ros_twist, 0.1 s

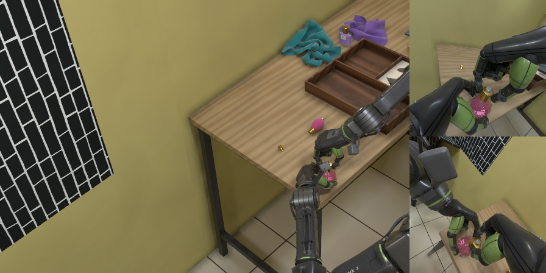R 478 29 86, 0 0 -100, 89 46 0, 12, tips 15 28 124, 16 64 125, 7 45 62, -10 43 56, -22 42 51. L 479 34 35, -13 -78 -62, -99 17 0, 49, tips 16 -14 124, 24 -78 125, 7 -80 125, -10 -43 56, -22 -42 51. Base. Camera -341 1044 1484, 59 -42 -69, -66 -74 -12

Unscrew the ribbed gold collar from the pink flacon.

right_twist: {linear: {x: 0.000, y: 0.000, z: 0.000}, angular: {x: 0.00, y: 0.00, z: 0.00}}
right_gripper: {position: 0.000}
right_thumb: {thumb_x: 0.009, thumb_y: -0.052, thumb_z: 0.020}
right_index: {index_x: -0.001, index_y: 0.047, index_z: 0.020}
right_middle: {middle_x: 0.000, middle_y: 0.000, middle_z: 0.000}
right_ring: {ring_x: 0.000, ring_y: 0.000, ring_z: 0.000}
right_little: {little_x: 0.000, little_y: 0.000, little_z: 0.000}
left_twist: {linear: {x: 0.000, y: 0.000, z: 0.000}, angular: {x: 0.00, y: 0.00, z: 0.00}}
left_gripper: {position: 0.034}
left_thumb: {thumb_x: 0.000, thumb_y: 0.000, thumb_z: 0.000}
left_index: {index_x: 0.000, index_y: 0.000, index_z: 0.000}
left_middle: {middle_x: 0.000, middle_y: 0.000, middle_z: 0.000}
left_ring: {ring_x: 0.000, ring_y: 0.000, ring_z: 0.000}
left_little: {little_x: 0.000, little_y: 0.000, little_z: 0.000}
cmd_vel: {linear: {x: 0.000, y: 0.000}, angular: {z: 0.00}}
